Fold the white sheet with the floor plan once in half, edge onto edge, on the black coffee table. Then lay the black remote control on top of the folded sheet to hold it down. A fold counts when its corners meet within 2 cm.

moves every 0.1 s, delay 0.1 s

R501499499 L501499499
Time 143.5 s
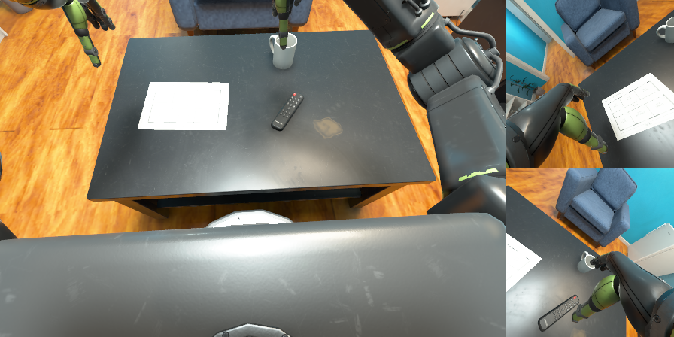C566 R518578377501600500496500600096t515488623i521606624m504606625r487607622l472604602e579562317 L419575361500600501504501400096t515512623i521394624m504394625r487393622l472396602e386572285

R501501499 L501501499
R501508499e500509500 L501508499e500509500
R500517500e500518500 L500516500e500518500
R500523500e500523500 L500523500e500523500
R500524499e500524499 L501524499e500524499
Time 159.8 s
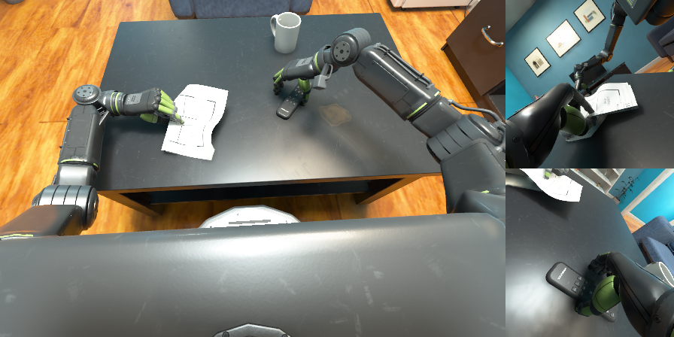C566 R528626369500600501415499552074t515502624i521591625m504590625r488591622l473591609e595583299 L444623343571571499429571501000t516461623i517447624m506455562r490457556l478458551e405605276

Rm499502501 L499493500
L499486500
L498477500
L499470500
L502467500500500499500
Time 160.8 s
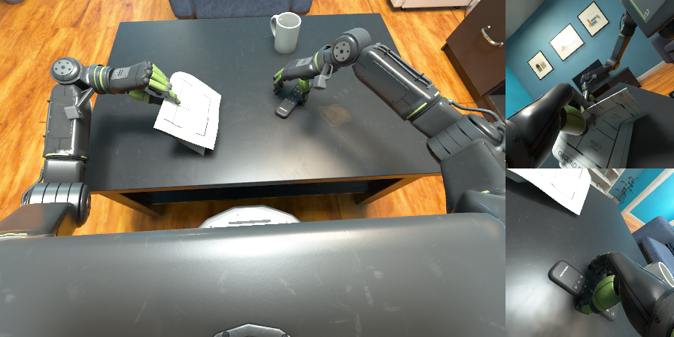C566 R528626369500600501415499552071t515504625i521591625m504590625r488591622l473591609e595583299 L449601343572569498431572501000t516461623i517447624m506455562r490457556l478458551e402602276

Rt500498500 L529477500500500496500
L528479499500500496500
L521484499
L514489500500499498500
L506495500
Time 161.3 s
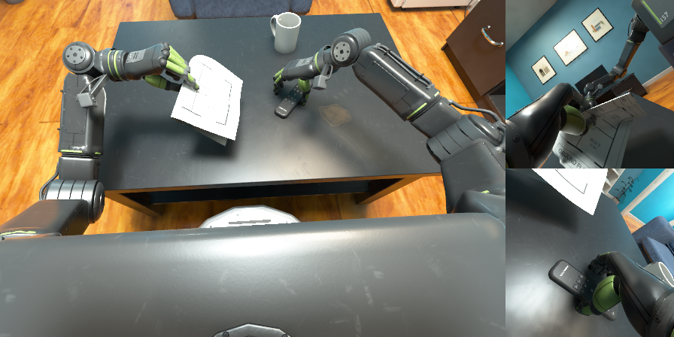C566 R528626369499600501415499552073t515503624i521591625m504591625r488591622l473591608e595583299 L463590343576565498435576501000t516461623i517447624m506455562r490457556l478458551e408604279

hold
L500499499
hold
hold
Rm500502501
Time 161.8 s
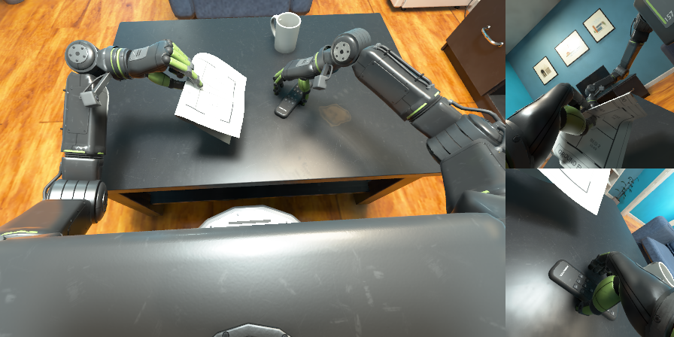C566 R528626369499600501415499552073t515503624i521591625m504591625r488591622l473591608e595583299 L465589343577564499436577500000t516461623i517447624m506455562r490457556l478458551e408605279

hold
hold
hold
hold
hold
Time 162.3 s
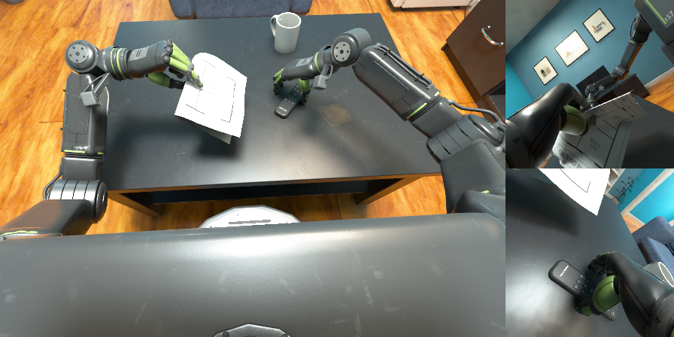C566 R528626369499600501415499552073t515503624i521591625m504591625r488591622l473591608e595583299 L465589343577564499436577500000t516461623i517447624m506455562r490457556l478458551e408605279

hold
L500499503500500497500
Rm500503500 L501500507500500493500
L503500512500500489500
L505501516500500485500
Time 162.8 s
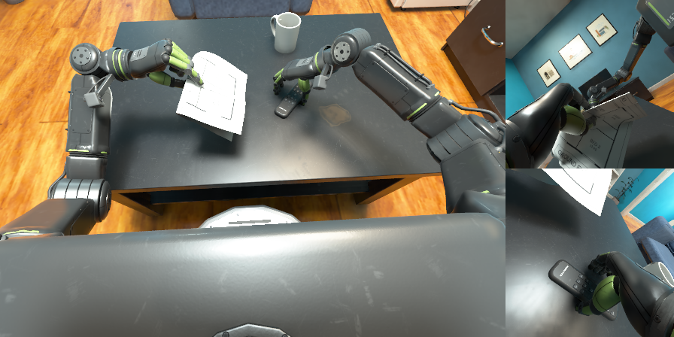C566 R528626369499600501415499552073t515503624i521591625m504591625r488591622l473591608e595583299 L466589345581558499442581500000t516461623i517447624m506455562r490457556l478458551e410605279

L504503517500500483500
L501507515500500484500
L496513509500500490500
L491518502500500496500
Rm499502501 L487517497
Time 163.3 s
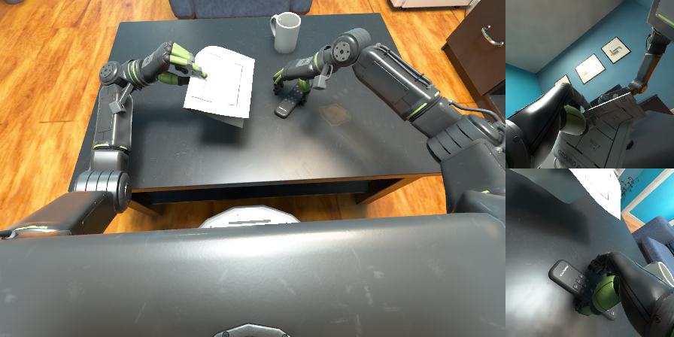C566 R528626369499600501415499552073t515503624i521591625m504591625r488591622l473591608e595583299 L466593352593536498464593500000t516461623i517447624m506455562r490457556l478458551e419606284

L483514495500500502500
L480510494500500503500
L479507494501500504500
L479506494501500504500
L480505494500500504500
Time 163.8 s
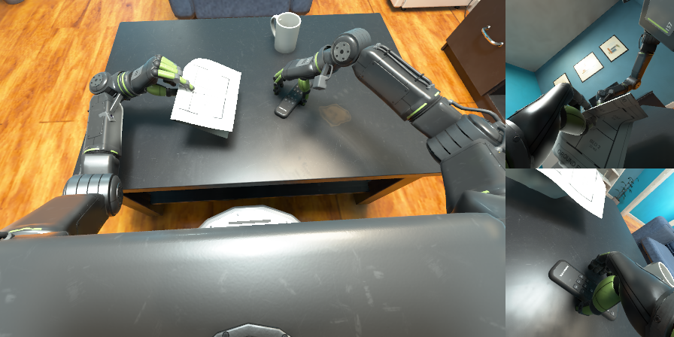C566 R528626369499600501415499552073t515503624i521591625m504591626r488591622l473591608e595583299 L456599350591540499460592501000t516461623i517447624m506455562r490457556l478458551e415606282

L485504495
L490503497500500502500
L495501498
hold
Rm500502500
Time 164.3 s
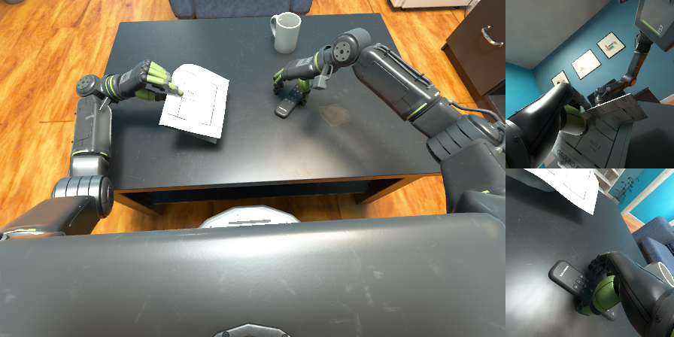C566 R528626369499600501415499552073t515503624i521591625m504591626r488591622l473591608e595583299 L450602348590544499456590501000t516461623i517447624m506455562r490457556l478458551e411605281

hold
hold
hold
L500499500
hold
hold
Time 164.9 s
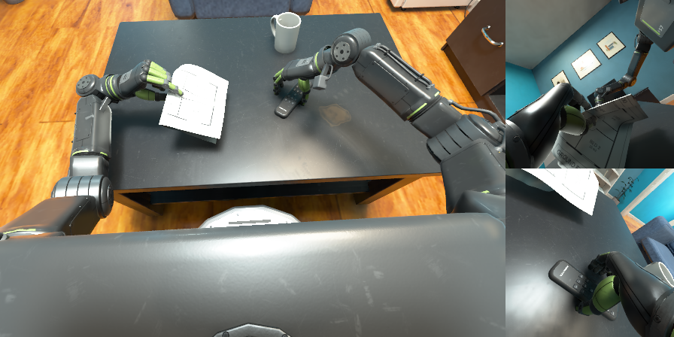C566 R528626369499600501415499552073t515503624i521591625m504591625r488591622l473591608e595583299 L450602348590544499456590501000t516461623i517447624m506455562r490457556l478458551e411605281

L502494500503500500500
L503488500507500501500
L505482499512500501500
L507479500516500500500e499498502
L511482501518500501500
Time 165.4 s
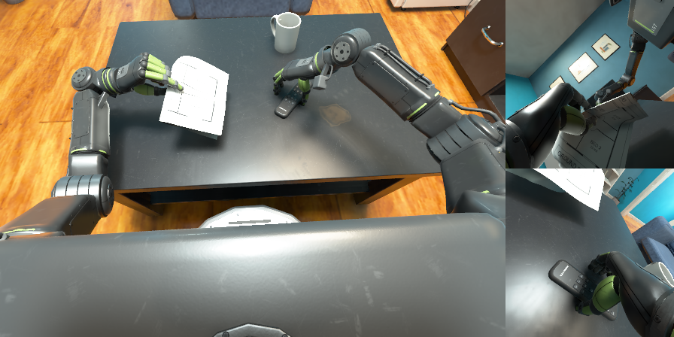C566 R528626369499600501415499552073t515503624i521591625m504591625r488591622l473591608e595583299 L451596348589544505455589513000t516461623i517447624m506455562r490457556l478458551e411605281

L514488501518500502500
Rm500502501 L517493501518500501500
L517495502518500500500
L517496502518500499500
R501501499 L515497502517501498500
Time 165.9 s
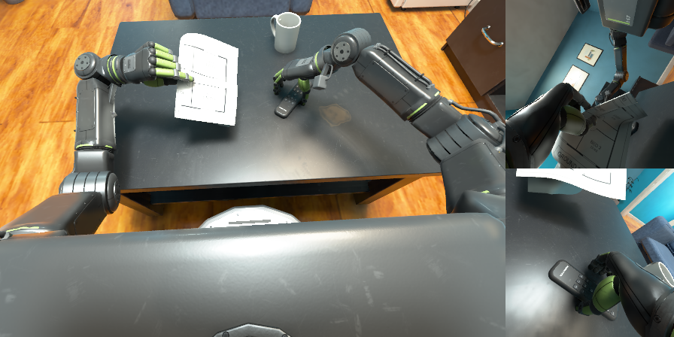C566 R528626369499600501415499552073t515503624i521591625m504591626r488591622l473591608e595583299 L460591350589542520454578542000t516461623i517447624m506455562r490457556l478458551e414605283

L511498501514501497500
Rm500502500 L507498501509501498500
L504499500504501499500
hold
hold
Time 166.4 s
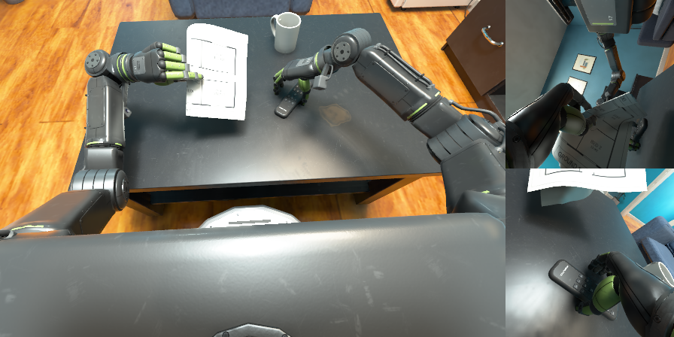C566 R528626369499600501415499552073t515503624i521591625m504591625r488591622l473591608e595583299 L464590351590534525457571556000t515461623i517447624m506455562r490457556l478458551e418605285

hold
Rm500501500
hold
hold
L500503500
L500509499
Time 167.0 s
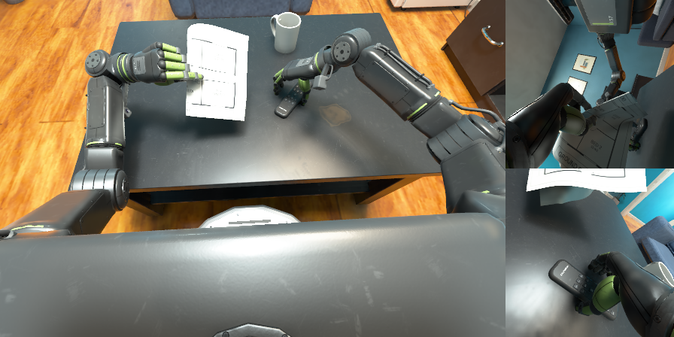C566 R528626369499600501415499552073t515503624i521591625m504591625r488591622l473591608e595583299 L464590351590534525457571556000t515461623i517447624m506455562r490457556l478458551e418605285

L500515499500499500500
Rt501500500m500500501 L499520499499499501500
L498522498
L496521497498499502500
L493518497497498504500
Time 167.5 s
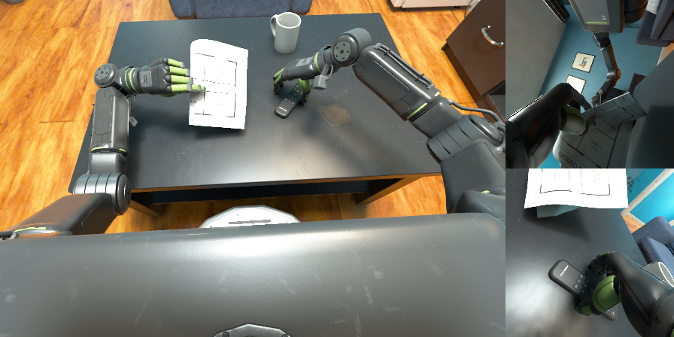C566 R528626369499600501415499552073t515503624i521591625m504591625r488591622l473591608e595583299 L464600350590536526456571554000t515461623i517447624m506455562r490457556l478458551e419607283

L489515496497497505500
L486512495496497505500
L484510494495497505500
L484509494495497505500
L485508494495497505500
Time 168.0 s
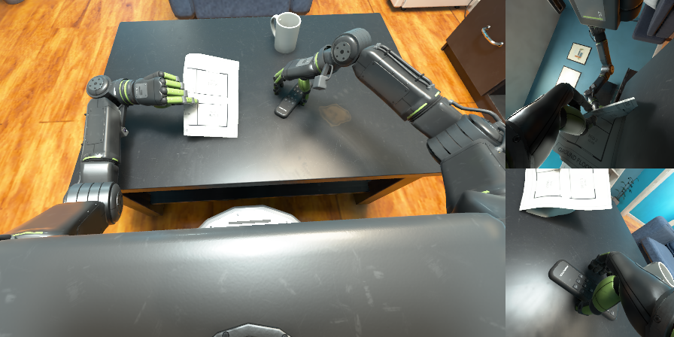C566 R528626369499600501415499552073t515503624i521591625m504591625r488591622l473591608e595583299 L457609348585546527447571546000t515461623i517447624m506455562r490457556l478458551e415608278

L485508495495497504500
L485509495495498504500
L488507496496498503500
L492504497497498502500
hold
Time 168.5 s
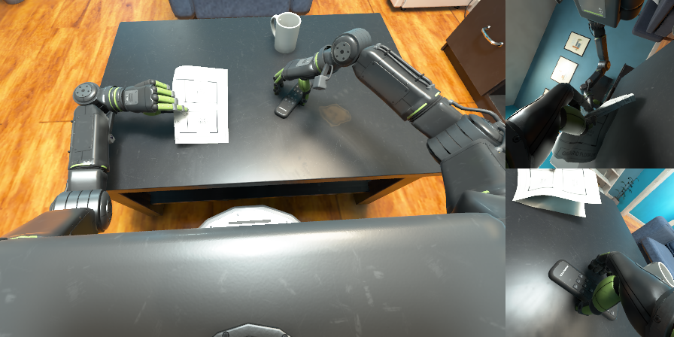C566 R528626369499600501415499552073t515503624i521591625m504591625r488591622l473591608e595583299 L449614346580554527440571537000t515461623i517447624m506455562r490457556l478458551e410608274

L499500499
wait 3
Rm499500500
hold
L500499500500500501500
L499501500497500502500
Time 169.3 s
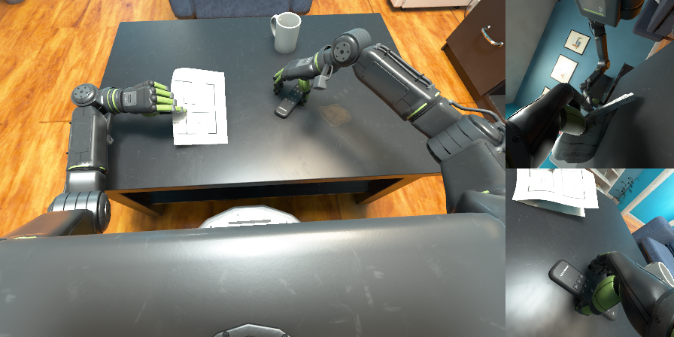C566 R528626369499600501415499552073t515503624i521591625m504591625r488591622l473591608e595583299 L448614346579554527439571536000t515461623i517447624m506455562r490457556l478458551e409609273

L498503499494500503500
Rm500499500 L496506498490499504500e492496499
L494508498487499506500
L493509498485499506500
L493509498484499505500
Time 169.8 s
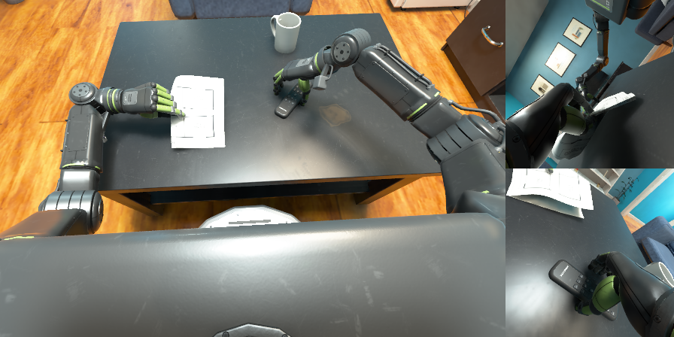C566 R528626369499600501415499552073t515503624i521591625m504591625r488591622l473591608e595583299 L446618345575564517433571524000t516461623i517447624m506455562r490457556l478458551e406607273

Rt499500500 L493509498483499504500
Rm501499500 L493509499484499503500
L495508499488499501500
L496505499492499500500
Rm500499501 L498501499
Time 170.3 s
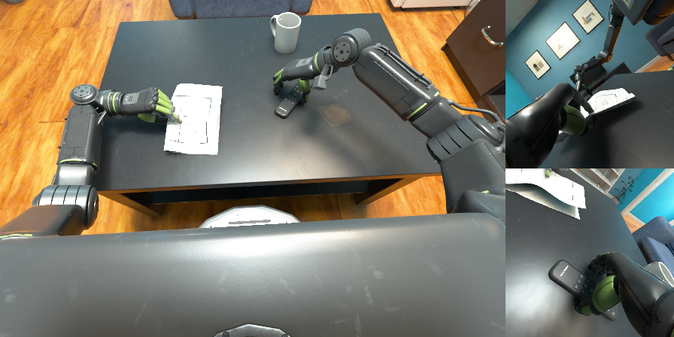C566 R528626369500600501415499552073t515503624i521591625m504591625r488591622l473591608e595583299 L442623343571570500430571503000t516461623i517447624m506455562r490457556l478458551e405605276

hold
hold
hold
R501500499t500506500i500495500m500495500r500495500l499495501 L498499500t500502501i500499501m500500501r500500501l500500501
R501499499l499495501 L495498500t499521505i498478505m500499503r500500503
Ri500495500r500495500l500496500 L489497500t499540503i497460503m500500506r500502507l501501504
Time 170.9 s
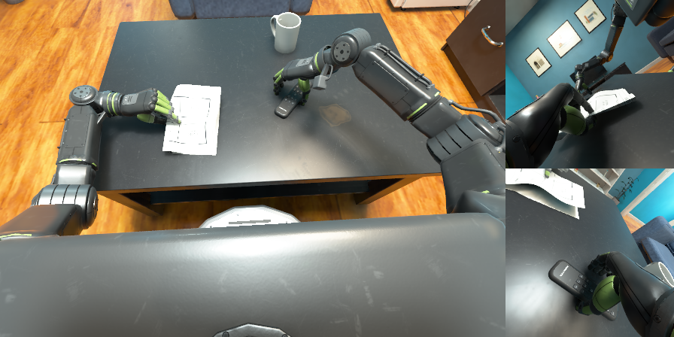C566 R528626369499600501415499552069t515505624i521588625m504589625r488589622l473587610e595583299 L441623343571570499430571501000t515462623i516446624m506455563r490457556l478458551e405604276

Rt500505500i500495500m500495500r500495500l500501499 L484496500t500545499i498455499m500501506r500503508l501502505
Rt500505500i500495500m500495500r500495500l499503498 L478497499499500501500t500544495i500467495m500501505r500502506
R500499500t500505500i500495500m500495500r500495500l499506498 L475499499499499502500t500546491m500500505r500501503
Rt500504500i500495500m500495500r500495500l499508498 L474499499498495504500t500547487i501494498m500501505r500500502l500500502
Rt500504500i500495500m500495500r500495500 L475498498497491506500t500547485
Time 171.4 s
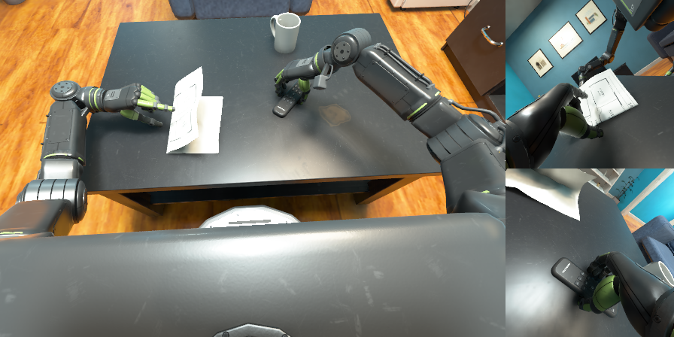C566 R528626369500600500415500552054t515512624i521581625m504582625r488581622l473584611e595583299 L431619344571571501429571500049t516490627i515397624m506456571r490460565l478460556e401601278

Rt500504500i500495500m500495500r500495500 L483499498496488508500t500543483l500500502
Rt500504500i500495500m500495500r500495500 L493499499494485509500t501537483
Rt500504500i500495500m500495500r500495500 L498499499494484509500t500529485
Rt500499500i500499500m500495500r500495500 L499497499494484508500t501517489
Rm500495500r500495500 L500493500494484506500t499500500l501501501e489501477
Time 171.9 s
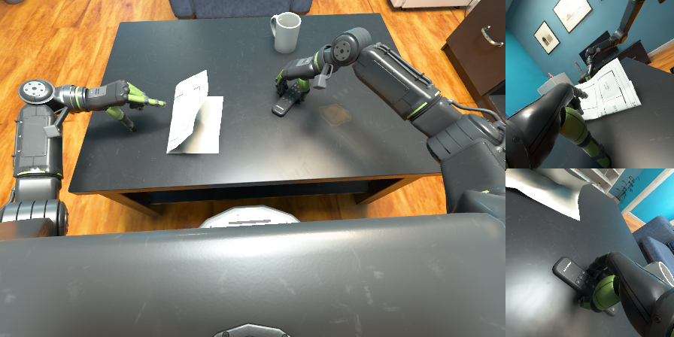C566 R528626369500600500415500552044t515516624i521575626m504574625r488574622l473590609e595583299 L425617344557581510422558476089t517531614i515397625m506457574r490460566l478460559e394602267

Ri500501500m500498500r500495500 L500491500494484506500t498485508
R500499500t501510499i500495499r500497500 L501491500493484506500t498480510
Rt501519497i500491498m500498499 L501491500493484506500t499484507
Rt501525495i500488497m500496498r500497499l500499500 L501492500492485505500t500492503
Rt501522496i500488498m500495498r500496499 L502494500492485504500
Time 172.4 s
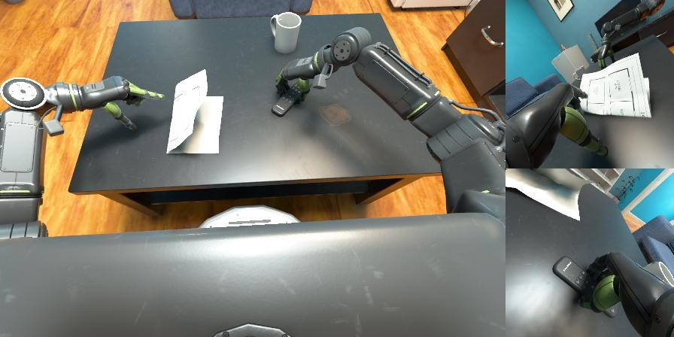C566 R528626369500600500415500552042t515516624i521574625m504573625r488570622l473590609e595583299 L425613345544589514428544446073t515514622i515397624m506457574r490460566l479461560e388601256

Rt501522496i500487498m500494498 L505496501492484504500
Rl500498501 L508497500492484503500
L509498500491484503500
Rt500522496 L510500500491484502500
R501499499l500501500 L511501500491484501500
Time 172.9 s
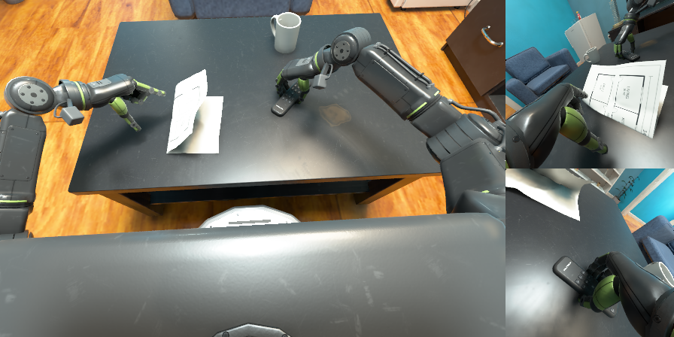C566 R528626369500600500415500552041t516517624i521574625m504572625r487570622l472588610e595583299 L428612345534593511446529421071t515513623i515396624m506457574r490460566l479461560e385599252

L511501500491484501500
L511500500491484500500
R500498500 L511500500491484499500
R500495500 L510501500491485499500
R499490499 L510501501492485499500
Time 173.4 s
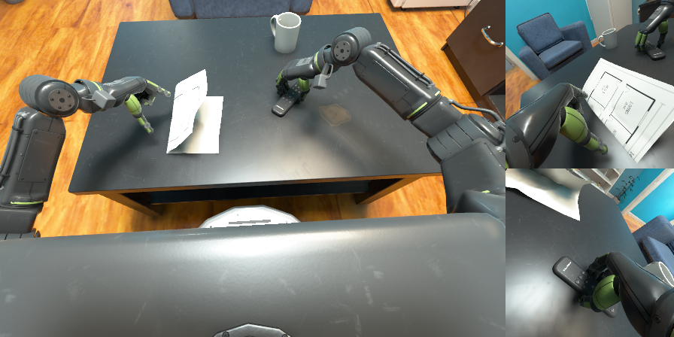C566 R528625369500600500415500552041t515517624i521574625m504572625r487570622l472588610e595583299 L434613345532595505472514405071t515513623i515396624m506457574r490460566l479461560e386600254

R494483497500498500500 L510504500492484498500
R487480494500496500500 L509508500492484498500
R474484489500492500500 L507515500494489498500
R464491484500489500500 L504520500497494499500
R458494481500487500500 L502522499498497500500
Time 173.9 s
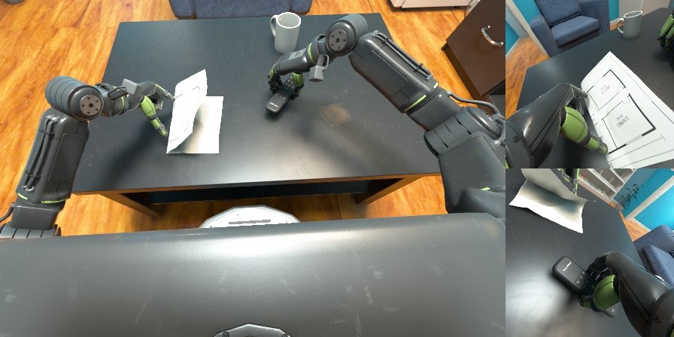C566 R519618365500600500410500544041t515517624i521574625m504572625r487570622l472588610e593581302 L438618345534594501497502400071t515513623i515396624m506457574r490460566l479461560e391604257

R457496480500487500500 L501519499
R456498480500486500500 L500514499
R456498480500486500500 L500509499501500500500
R456497480500486500500t499522495m500495499
R456497480500486501500 L500500500
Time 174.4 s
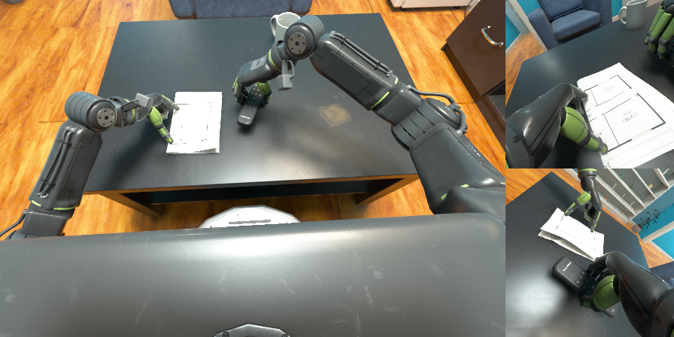C566 R496617355501600500402501520041t515517624i521574625m504572625r487570622l472588610e580583308 L439627345534594501499501400072t515513623i515396624m506457574r490460566l479461560e394606253

R457498481500487501500 Lt500499500
R459497482500488500500
R468497485500490500500 Li500498499
R478498490500493501500
R490499495e493497503 Li500497499
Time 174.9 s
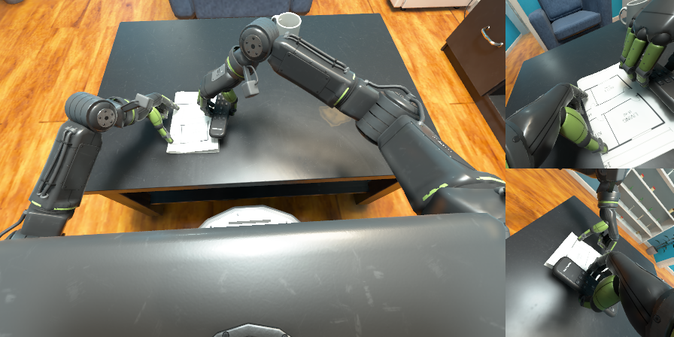C566 R475616346500600500400500498041t514517624i521573625m504572625r487570622l472588610e563583313 L439627345534594501499501400072t516513622i515396624m506457574r490460566l479461560e394607253

hold
Lt499498501
L501500500t499498500
hold
hold
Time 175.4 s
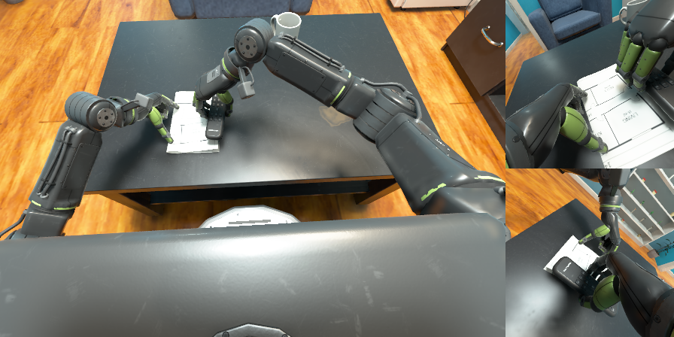C566 R473616345500600500400500496041t514517624i521573625m504572625r487570622l472588610e561582314 L439627345534594501499501400073t516513623i516393623m506457574r490460566l479461560e394606253

Lt499498500i499500500
R501499500 Lt499496501
Lt499495501i499501500
hold
Li500502501
Lt499496501
hold
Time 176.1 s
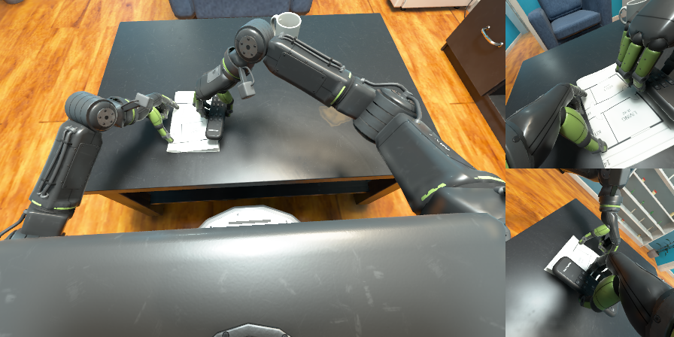C566 R473616345500600500400500496041t514517624i521573625m504572625r487570622l472588610e562582314 L439627345534594500499501400071t516511623i515393623m506457574r490460566l479461560e394606254

Li500502501
Li500502501
hold
hold
Li500502501
hold
hold
Li500502501
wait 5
Lt498497500
hold
hold
Rt501522495i499488497r501495498 Lt498498500i500501500
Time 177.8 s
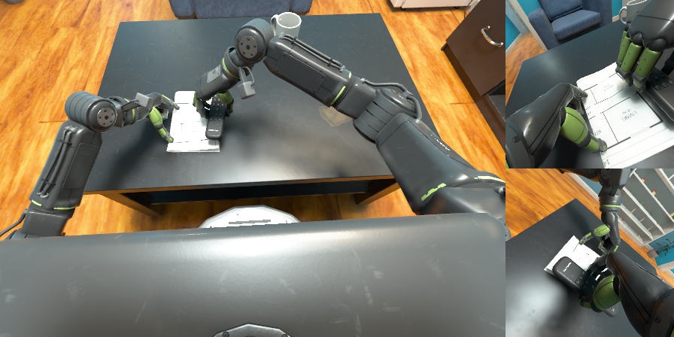C566 R473616345500600500400500496041t514517624i521573625m504572625r487570622l472588610e562582314 L439627345534594500499501400069t515509623i515395624m506457574r490460566l479461560e394606254

hold
hold
Rr500496499
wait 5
Lt499498500
Li501502500
Li501503501
Li501504501
Li500505502
Li500506502
